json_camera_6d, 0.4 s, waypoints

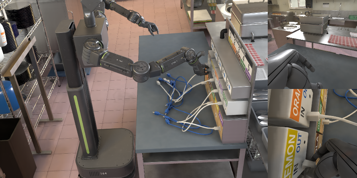R 443 -114 1878, 74 -5 67, 5 100 2, 3, tips 13 28 104, 13 51 106, 6 38 53, -8 36 47, -18 35 43. L 159 -407 2305, 47 88 -2, -77 41 -48, 17, tips 13 -19 104, 13 -60 105, 5 -37 62, -8 -34 56, -18 -33 50. Base. Camera 1178, -9 -83 -55
{"right": {"position": [0.443, -0.114, 1.878], "rotation": [0.666, -0.018, -0.746, 0.049, 0.999, 0.019], "gripper": 0.003, "thumb": [0.013, 0.028, 0.104], "index": [0.013, 0.051, 0.106], "middle": [0.006, 0.038, 0.053], "ring": [-0.008, 0.036, 0.047], "little": [-0.018, 0.035, 0.043]}, "left": {"position": [0.159, -0.407, 2.305], "rotation": [0.418, -0.244, -0.875, -0.775, 0.407, -0.484], "gripper": 0.017, "thumb": [0.013, -0.019, 0.104], "index": [0.013, -0.060, 0.105], "middle": [0.005, -0.037, 0.062], "ring": [-0.008, -0.034, 0.056], "little": [-0.018, -0.033, 0.050]}, "base": [0.000, 0.000, 0.000]}

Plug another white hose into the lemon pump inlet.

{"right": {"position": [0.450, -0.116, 1.877], "rotation": [0.663, -0.020, -0.748, 0.053, 0.998, 0.020], "gripper": 0.000, "thumb": [0.020, 0.054, 0.093], "index": [0.019, 0.021, 0.091], "middle": [0.006, 0.038, 0.053], "ring": [-0.009, 0.036, 0.047], "little": [-0.018, 0.035, 0.043]}, "left": {"position": [0.160, -0.407, 2.305], "rotation": [0.419, -0.244, -0.874, -0.775, 0.406, -0.485], "gripper": 0.017, "thumb": [0.013, -0.019, 0.104], "index": [0.013, -0.059, 0.105], "middle": [0.005, -0.037, 0.062], "ring": [-0.008, -0.034, 0.056], "little": [-0.018, -0.033, 0.051]}, "base": [0.000, 0.000, 0.000]}
